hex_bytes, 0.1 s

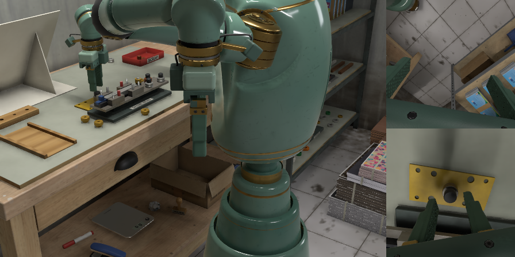R -313 568 1502, 0 100 0, 23 0 97, 37. L 7 362 740, 0 100 0, -1 0 -100, 110. Base. Camera 638, 0 43 90, 100 1 0

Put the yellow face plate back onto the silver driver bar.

800800800800800800A92800800800800800800000800800800
